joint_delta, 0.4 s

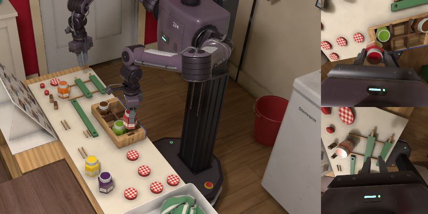R joints 122 78 -130 116 -73 10 16, 395 -329 136, 0 18 -98, -94 -34 -6, 22. L joints 115 37 -116 121 -71 11 -26, 394 132 165, -1 0 -100, -31 -95 0, 50. Torso joints 691. Base. Camera 1030 1237 1280, -44 -63 -64, -85 53 7

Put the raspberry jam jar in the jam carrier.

R501500501501499500502500 L463308533366524526472490 B500500500
